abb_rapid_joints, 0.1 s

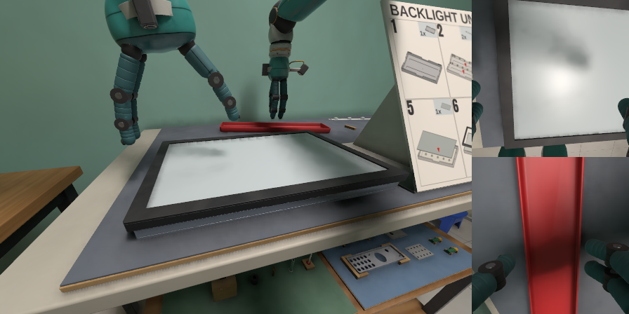R joints 123 45 -127 46 -44 73 29, 665 -271 892, -1 0 -100, -96 27 1, 66, tips 0 -42 146, 12 41 147, -12 41 147. L joints 113 46 -76 108 -83 79 -4, 430 -5 927, 0 -15 -99, -1 -99 15, 126, tips 0 75 145, 12 -74 147, -12 -74 147. Torso joints 417. Base. Head -14 26. Camera 190 -23 979, 87 -22 -44, -25 -97 0
T_ROB_R: MoveAbsJ [123.1,45.1,-126.5,45.8,-44.3,72.8,28.6], vmax, fine, tool0;
T_ROB_R: g_MoveTo 66.3;
T_ROB_R: Set_thumb [0.0,-42.4,145.8];
T_ROB_R: Set_index [11.5,40.9,146.8];
T_ROB_R: Set_middle [-11.5,41.0,146.9];
T_ROB_L: MoveAbsJ [112.7,46.4,-75.8,108.5,-82.6,79.3,-3.9], vmax, fine, tool0;
T_ROB_L: g_MoveTo 126.1;
T_ROB_L: Set_thumb [0.0,75.1,145.4];
T_ROB_L: Set_index [11.5,-74.1,146.5];
T_ROB_L: Set_middle [-11.5,-74.1,146.5];
Set_torso [417.3];
Set_base [0.0,0.0,0.0];
Set_head [-14.2,25.9];

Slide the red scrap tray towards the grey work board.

T_ROB_R: MoveAbsJ [122.4,45.6,-125.2,46.4,-45.7,72.4,29.8], vmax, fine, tool0;
T_ROB_R: g_MoveTo 81.4;
T_ROB_R: Set_thumb [0.0,-49.8,145.6];
T_ROB_R: Set_index [11.5,48.6,146.7];
T_ROB_R: Set_middle [-11.5,48.7,146.7];
T_ROB_L: MoveAbsJ [112.9,46.4,-75.8,108.5,-82.5,79.4,-3.8], vmax, fine, tool0;
